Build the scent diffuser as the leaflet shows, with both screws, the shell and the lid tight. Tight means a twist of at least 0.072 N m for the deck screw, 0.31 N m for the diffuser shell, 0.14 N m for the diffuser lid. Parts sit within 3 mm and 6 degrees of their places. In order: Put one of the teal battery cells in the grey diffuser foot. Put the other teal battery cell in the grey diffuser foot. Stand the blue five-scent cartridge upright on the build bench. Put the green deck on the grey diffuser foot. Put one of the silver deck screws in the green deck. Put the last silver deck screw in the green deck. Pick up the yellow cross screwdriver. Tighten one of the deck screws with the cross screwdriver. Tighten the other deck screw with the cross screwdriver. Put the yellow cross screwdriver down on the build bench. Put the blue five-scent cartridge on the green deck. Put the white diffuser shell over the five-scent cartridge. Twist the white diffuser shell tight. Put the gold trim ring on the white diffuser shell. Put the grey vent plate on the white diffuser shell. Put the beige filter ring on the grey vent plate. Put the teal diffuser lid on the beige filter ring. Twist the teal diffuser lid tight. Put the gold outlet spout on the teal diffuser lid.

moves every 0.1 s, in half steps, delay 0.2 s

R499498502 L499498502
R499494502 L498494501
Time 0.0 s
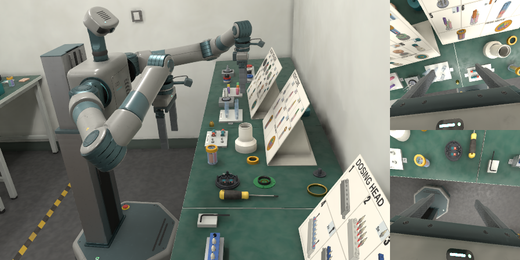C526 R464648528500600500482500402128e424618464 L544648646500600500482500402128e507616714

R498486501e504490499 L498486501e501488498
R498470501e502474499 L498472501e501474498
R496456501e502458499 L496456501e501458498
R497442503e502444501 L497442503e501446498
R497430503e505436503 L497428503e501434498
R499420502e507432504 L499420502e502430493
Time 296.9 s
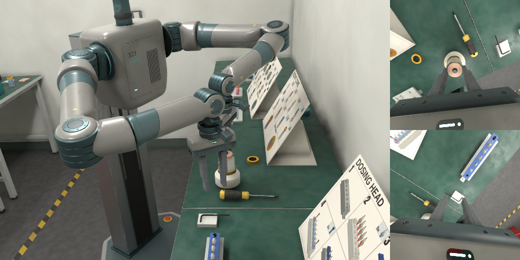C526 R500660467500600500406500466044e423595431 L512669528500600500454500411045e567578588

L500502503500500500513
hold
hold
L499498506
L500492507
L509476516
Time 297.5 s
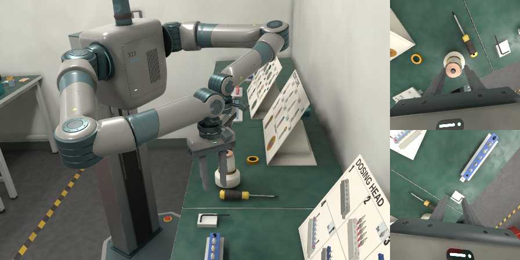C526 R500660467500600500406500466044e423595431 L512669527500600500454500411058e567578588

L522456529500496500500
L540444550500494500500e524456569
L559442576500490500500e531454602
L573446598500490500509e533458628
L582452611500488500500e531468649
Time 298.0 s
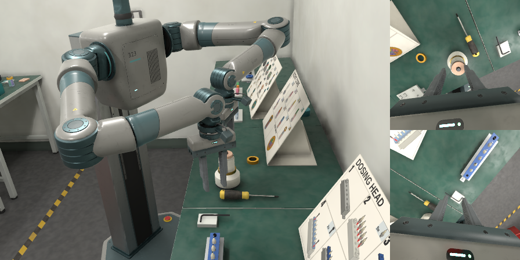C526 R500660467500600500406500466044e423595431 L515664531500600500455500411058e569574593

L587458617500488500500e523474658
L591460619500486500500e513478668
L591460619503486500500e504482669
L592460621503486500500e493486672
L590460620503486500500e484488669
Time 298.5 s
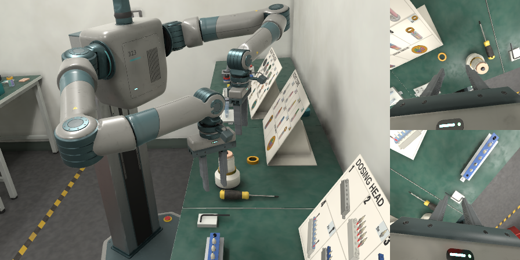C526 R500660467500600500406500466044e423595431 L533653554500600499463499407067e575566630

L590460620502486499500e474492662
L588460621502486499500e464498656
L590460620502486499500e457504649
L590462620502486499500e451508639
L586462615502486499500e449510625
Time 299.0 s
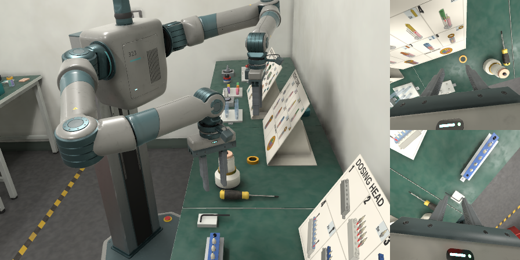C526 R500660467500600500406500466044e423595431 L550646576500600499471499404067e571565657

L585462614502486499500e448512611
L588460614502486499500e446514602
L590460615502486499500
L593462615502486499500
L589464616502486499500
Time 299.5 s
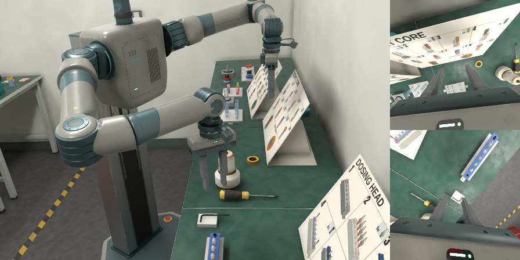C526 R500659467500600500406500466044e423594431 L568639599499600499481499402067e560567684

L587462617502486499500
L587460620502486499500
L591462622502486499500
L594468622502486499500
L595476621502486499500
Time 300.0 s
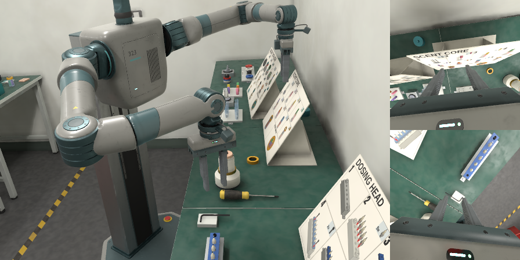C526 R500660467500600500406500466044e423594431 L587632622499600499490499400067e550571699

L593488618502486499500
L588504611502486499500
L579528599503486498500
L567554583503488498500
L553584568
